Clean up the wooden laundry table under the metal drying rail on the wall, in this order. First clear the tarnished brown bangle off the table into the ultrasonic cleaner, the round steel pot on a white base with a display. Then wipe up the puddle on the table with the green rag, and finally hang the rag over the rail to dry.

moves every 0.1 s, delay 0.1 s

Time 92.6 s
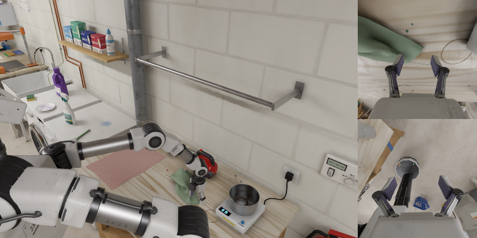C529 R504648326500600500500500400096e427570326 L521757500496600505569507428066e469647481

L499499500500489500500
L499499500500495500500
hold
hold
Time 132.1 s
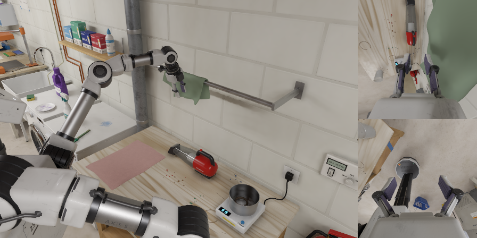C529 R504648326500600500500500400096e427570326 L500630558525594523568466565034e415589512

hold
hold
hold
hold
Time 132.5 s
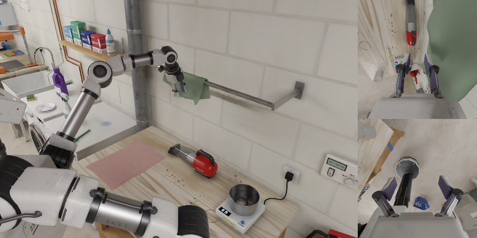C529 R504648326500600500500500400096e427570326 L500630558525594523568466565034e415589512

hold
hold
hold
hold
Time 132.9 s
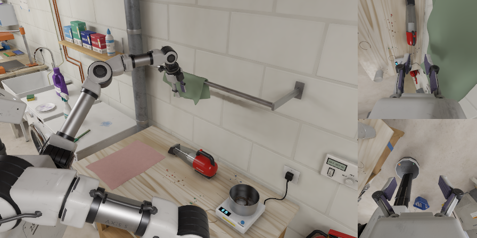C529 R504648326500600500500500400096e427570326 L500630558525594523568466565034e415589512

hold
L490500490498500503500
L481502480496500505500
L472503472493500507500
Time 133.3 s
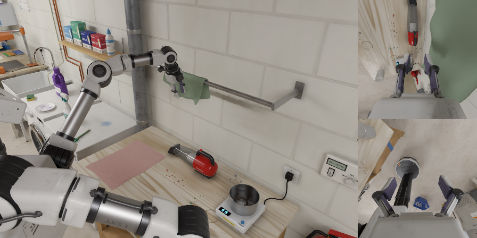C529 R504648326500600500500500400096e427570326 L497631554522595521569470566034e412588512

L467503468492500509500
L466504466491500510500
L469504467491500509500
L475503473493500508500
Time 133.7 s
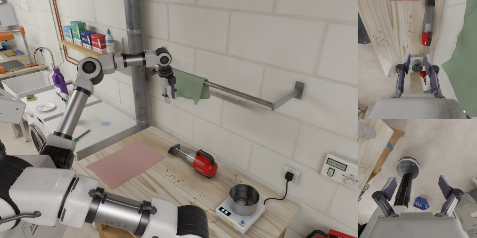C529 R503648326500600500500500400096e427570326 L485633542510599510572485568034e404586514

L481502481495500506500
L489501489
L495500495498500501500
hold
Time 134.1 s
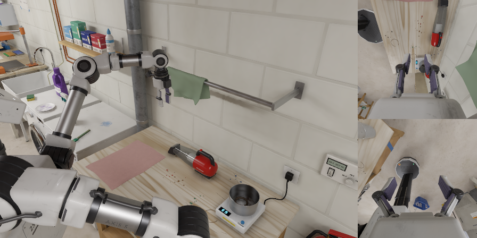C529 R504648326500600500500500400096e428570326 L480634537505600506572492569034e401585514

hold
hold
hold
hold
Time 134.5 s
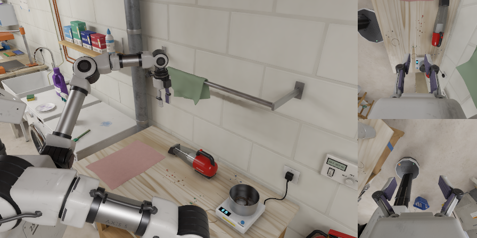C529 R504648326500600500500500400096e428570326 L480634537505600505572493569034e401585514

hold
hold
hold
hold
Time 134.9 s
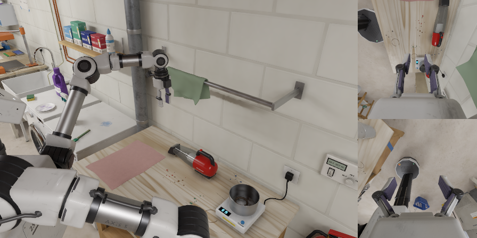C529 R504648326500600500500500400096e428570326 L480634537505600505572493569034e401585514

hold
hold
hold
hold
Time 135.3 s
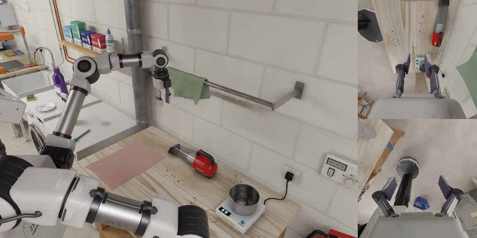C529 R504648326500600500500500400096e428570326 L480634537505600505572493569034e401585514

done
